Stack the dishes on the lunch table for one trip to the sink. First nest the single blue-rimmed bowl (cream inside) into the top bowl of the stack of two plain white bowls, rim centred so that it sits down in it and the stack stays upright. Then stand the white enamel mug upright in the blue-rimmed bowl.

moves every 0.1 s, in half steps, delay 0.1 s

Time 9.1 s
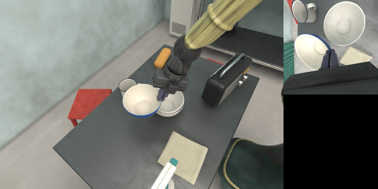C551 R509626345469595500595531499004e570508327

R587504551500508500500
R582504547500506500500
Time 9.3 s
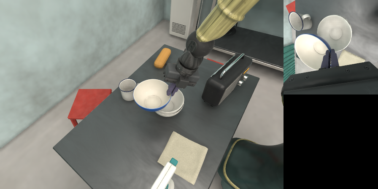C551 R520627352470595501595530496004e577503338

R567502539500504500500
R548500526
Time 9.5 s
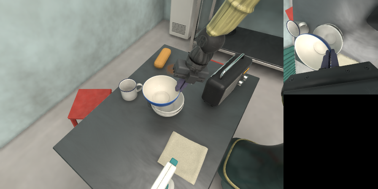C551 R528628357470595502595530494004e581502346

R523498511
R507498501
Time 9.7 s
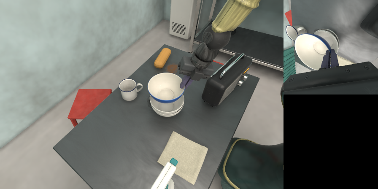C551 R531628359470595502595530494004e582501348

R504496494501500502500
R502496499499502503500
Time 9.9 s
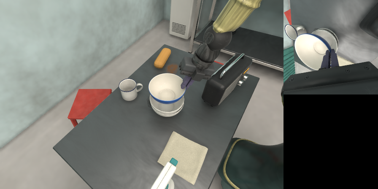C551 R531628357470595502595530495004e582501348

R500496504499502503500
R500496504
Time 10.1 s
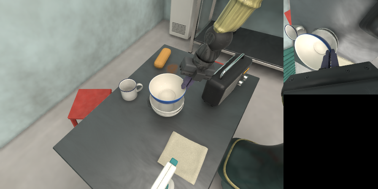C551 R532628358470595502595530494004e583501349

hold
hold
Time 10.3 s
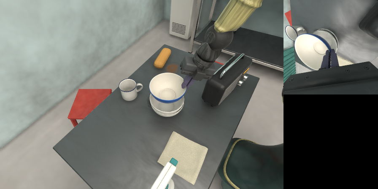C551 R532628358470595502595530494004e583501349

R496496500
R493496499
